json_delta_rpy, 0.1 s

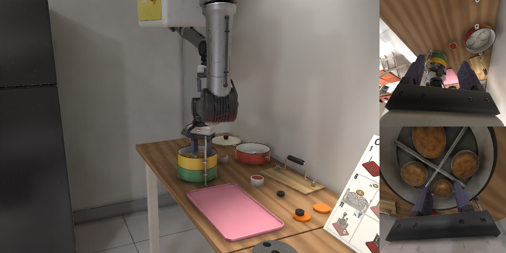R 115 49 97, 0 1 -100, -66 76 1, 46. L 237 244 297, -7 -11 -99, 84 -55 0, 70. Base. Camera -415 -1140 562, 36 89 -27, 93 -38 -1

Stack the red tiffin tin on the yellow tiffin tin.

{"right": {"position": {"x": 0.3, "y": 0.1, "z": 14.7}, "rotation": {"roll": 0.2, "pitch": -0.3, "yaw": 2.5}}, "left": {"position": {"x": 7.3, "y": -15.5, "z": -11.7}, "rotation": {"roll": 0.7, "pitch": -0.2, "yaw": 2.7}, "grip": 0.32}}
